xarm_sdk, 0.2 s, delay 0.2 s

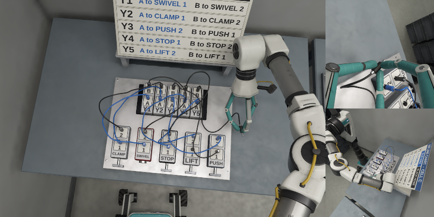R 491 -333 102, -67 -11 -73, -50 79 35, 9, tips 0 -12 199, 8 4 198, -10 6 199. Base. Camera 310 -67 1083, 24 1 -97, 2 -100 -1
arm.set_servo_cartesian([491.4, -333.1, 102.2, 154.7, -35.9, -132.3])
arm.set_gripper_position(45)
arm.move_thumb(0.0, -12.5, 198.9)
arm.move_index(7.6, 4.4, 197.8)
arm.move_middle(-10.2, 6.2, 199.2)
base.move(0.0, 0.0, 0.0)

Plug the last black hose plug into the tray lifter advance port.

arm.set_servo_cartesian([484.9, -307.3, 90.1, 151.9, -38.6, -146.8])
arm.set_gripper_position(0)
arm.move_thumb(0.0, -9.9, 197.6)
arm.move_index(7.3, 4.2, 197.8)
arm.move_middle(-6.8, 2.5, 197.4)
